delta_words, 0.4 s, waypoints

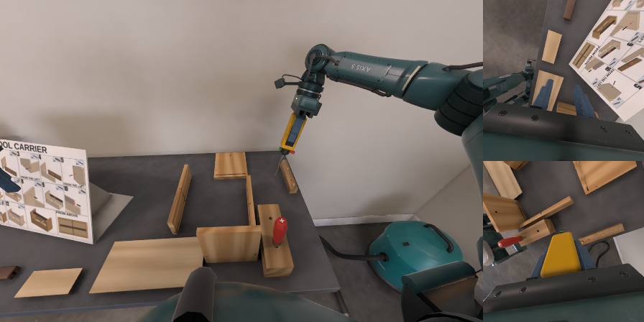R 155 284 462, -24 95 -20, 14 23 96, 42. L -479 271 213, 0 100 -1, -15 1 99, 40. Base. Head -11 40. Camera 553, 0 64 77, 100 0 0

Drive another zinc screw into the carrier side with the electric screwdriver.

R right 28 down 12 away 32 tipaway 11 ccw 11 tipright 11 close 10 L right 0 B500500500 E501500
